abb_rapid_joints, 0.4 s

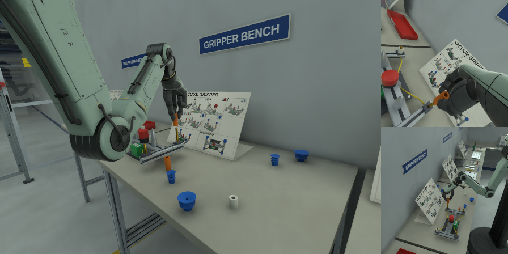R joints 4 10 121 2 -94 -2, 592 -10 1040, 0 0 -100, 100 -3 0, 13, tips 20 41 148, 31 73 150, 7 72 150, -13 51 68. Torso joints 756. Base. Camera -126 -319 1193, 92 31 -26, 30 -95 -7
MoveAbsJ [3.9,9.8,120.9,1.5,-93.9,-1.8], vmax, fine, tool0;
g_MoveTo 12.8;
Set_thumb [19.9,41.0,148.4];
Set_index [31.3,73.3,149.8];
Set_middle [7.5,72.5,149.9];
Set_ring [-13.4,51.3,67.6];
Set_torso [756.0];
Set_base [0.0,0.0,0.0];

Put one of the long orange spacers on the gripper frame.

MoveAbsJ [4.3,9.2,119.9,1.8,-92.2,-2.2], vmax, fine, tool0;
g_MoveTo 0.0;
Set_thumb [20.8,48.2,146.4];
Set_index [30.4,69.0,148.7];
Set_middle [7.9,68.6,148.1];
Set_ring [-13.3,50.6,67.6];
